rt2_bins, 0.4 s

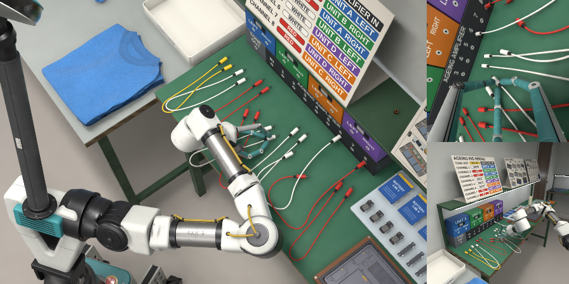R 552 -476 14, 49 -59 -64, -41 50 -77, 13, tips 0 -13 200, 11 6 199, -11 6 199. Base. Camera -341 -785 1829, 41 22 -89, 33 -94 -9

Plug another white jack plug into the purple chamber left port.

0 128 128 128 128 128 128 234 128 128 128 128 128 128 128 128 128 128 128 128
